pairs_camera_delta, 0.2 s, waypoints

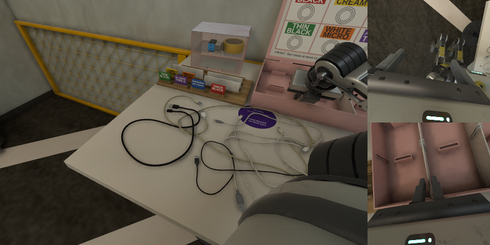R 367 -81 547, 28 18 94, 90 29 -32, 16. L -377 62 -142, 0 74 67, 77 -43 48, 110. Base. Head -40 42. Camera 363, 0 -74 -67

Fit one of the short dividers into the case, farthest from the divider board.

R: position x=-10 y=-29 z=-19 rotation rx=-2.0 ry=-1.8 rz=-2.6 grip=+2 | L: position x=+0 y=+0 z=+0 | base forward=+0 left=+0 turn_left=+0.0
